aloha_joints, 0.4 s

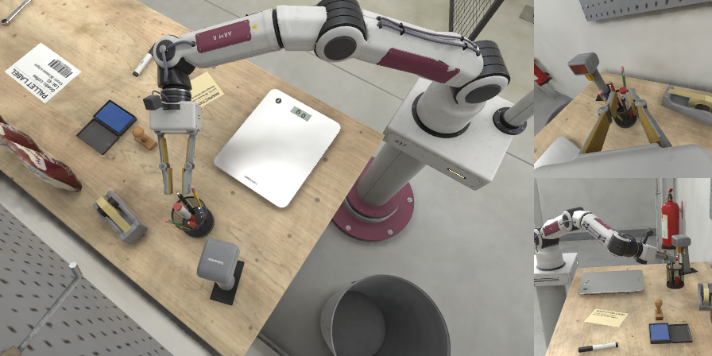R joints 53 61 44 -113 -81 78, 653 -414 154, 75 51 -42, 56 -83 0, 26. Camera 720 -99 794, -28 -24 -93, -57 82 -4
[0.917, 1.059, 0.762, -1.978, -1.411, 1.363, 0.18]

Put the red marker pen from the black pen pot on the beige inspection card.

[0.879, 1.069, 0.775, -1.970, -1.362, 1.357, 0.18]
